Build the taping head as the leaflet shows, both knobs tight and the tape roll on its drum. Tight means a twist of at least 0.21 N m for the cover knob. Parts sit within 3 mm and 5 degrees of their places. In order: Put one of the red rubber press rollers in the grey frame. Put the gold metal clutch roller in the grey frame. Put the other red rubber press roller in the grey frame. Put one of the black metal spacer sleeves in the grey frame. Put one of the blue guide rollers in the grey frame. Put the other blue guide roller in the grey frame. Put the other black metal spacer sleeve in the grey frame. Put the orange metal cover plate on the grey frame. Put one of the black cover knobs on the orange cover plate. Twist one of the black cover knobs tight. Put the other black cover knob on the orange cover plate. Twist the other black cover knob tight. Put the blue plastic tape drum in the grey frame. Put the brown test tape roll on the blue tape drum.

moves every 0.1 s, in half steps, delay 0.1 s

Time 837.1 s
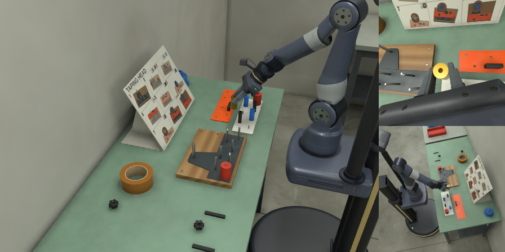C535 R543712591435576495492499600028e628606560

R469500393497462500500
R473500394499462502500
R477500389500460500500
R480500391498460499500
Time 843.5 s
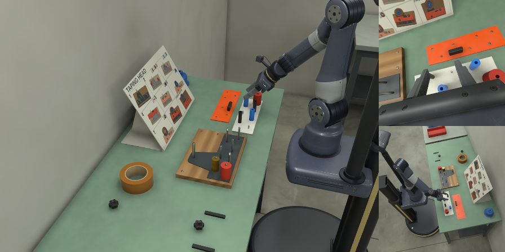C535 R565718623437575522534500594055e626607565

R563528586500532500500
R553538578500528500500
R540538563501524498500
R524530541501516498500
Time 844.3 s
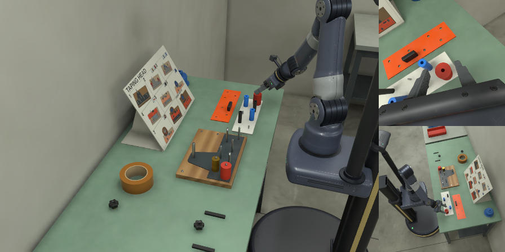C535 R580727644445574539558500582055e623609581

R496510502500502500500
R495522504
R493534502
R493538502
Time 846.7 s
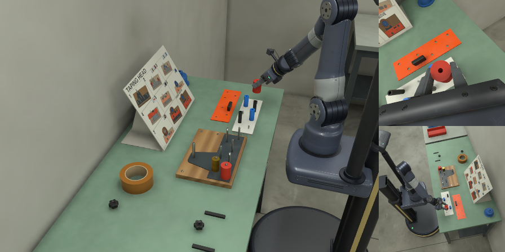C535 R573715640443574535552499585036e626607568

R436476419499468502500
R435492410499464502500
R439498405499462502500
R446500403499464502500
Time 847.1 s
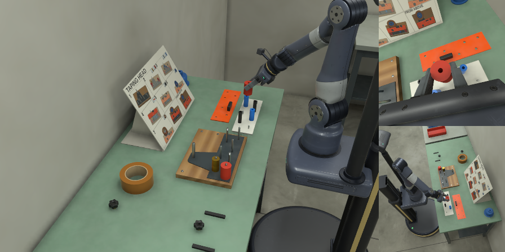C535 R560712621436574520529499596036e628606561

R450500397499464502500
R457500394499464502500
R460500394497464500500
R463500394498464499500
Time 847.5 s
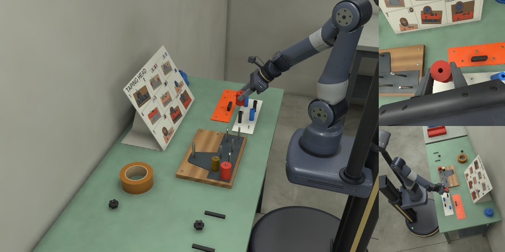C535 R550712598433574502503500600036e631607558

R466500396500466500500
R467500395499466502500
R472500401497468500500
R480500424497476500500
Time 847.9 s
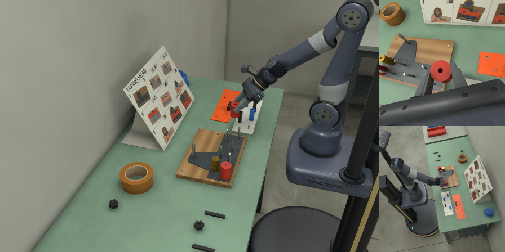C535 R543712576435575486479499598036e632607557

R488500453499484502500
R494500478
hold
hold
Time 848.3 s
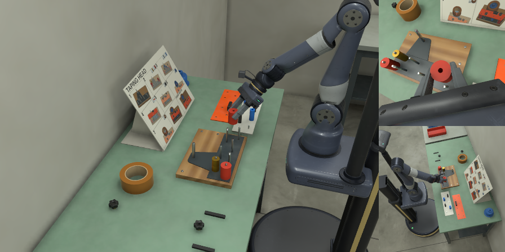C535 R542712570435574482472500596036e632607558

hold
R513504500
R525510497
R532514497
R530516497
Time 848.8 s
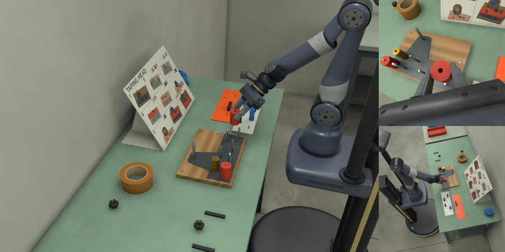C535 R545714569435574481472500596036e634607557

R520520500
R507522500
R502520501
R502520501
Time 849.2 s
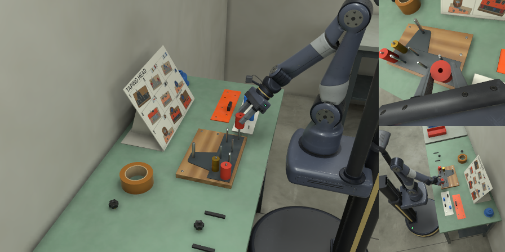C535 R548718569435574481472500596036e630606558

R500532500
R500548500
R500554500
R502550501
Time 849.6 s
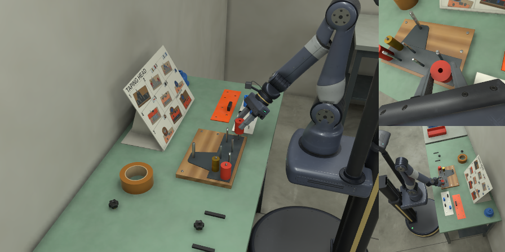C535 R548726569435574481472500596036e617607565

R500536503
R500522503501500498500
R502512501
hold
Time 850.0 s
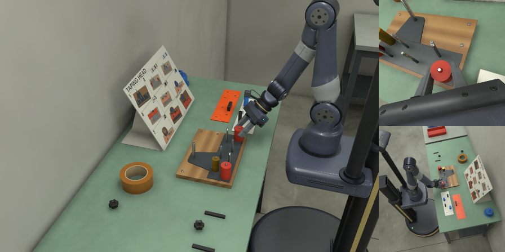C535 R548733569435574481472500596036e609609569

hold
R500500500500500500500
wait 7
R500500500500500500510
R500500500500500500508
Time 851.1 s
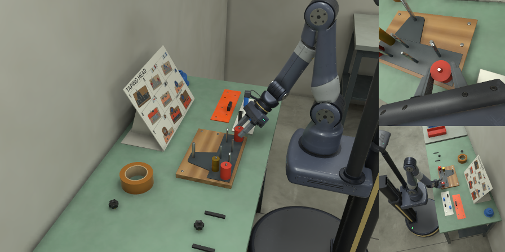C535 R548733569435574481472500596036e609609569

hold
hold
hold
R502490501
R503474502
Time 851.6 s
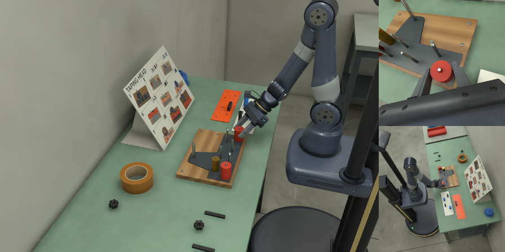C535 R548733569435574481472500596044e610609568

R504450508500502500500
R505428519500506500500
R512434547500514500500
R519460580500526500488
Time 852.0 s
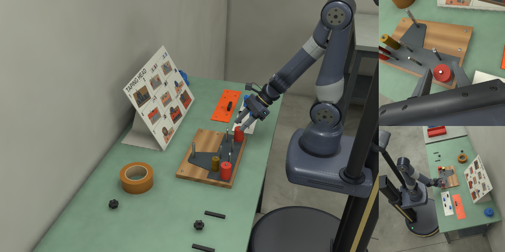C535 R549721572435574483475500597044e629606559

R520484603498534499500
R520498606498536499500
R519514600500534500500
R518534592501532498500
